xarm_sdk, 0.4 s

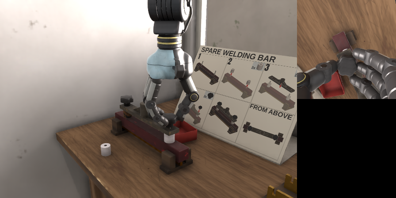R 600 -507 144, -1 0 -100, -4 100 0, 34, tips 0 -29 176, 30 20 176, 0 29 179, -30 18 176. Camera -69 -401 426, 94 -7 -33, -9 -100 -3
arm.set_servo_cartesian([600.2, -507.1, 144.2, 179.9, -0.3, -177.5])
arm.set_gripper_position(191)
arm.move_thumb(0.0, -28.7, 175.6)
arm.move_index(30.3, 19.5, 176.1)
arm.move_middle(0.0, 28.9, 178.5)
arm.move_ring(-30.3, 18.1, 176.2)

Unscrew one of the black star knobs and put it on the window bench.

arm.set_servo_cartesian([602.4, -504.4, 144.3, 179.6, 0.4, -141.5])
arm.set_gripper_position(110)
arm.move_thumb(0.0, -16.1, 171.6)
arm.move_index(30.3, 19.8, 176.2)
arm.move_middle(0.0, 17.8, 175.5)
arm.move_ring(-30.3, 19.0, 176.2)
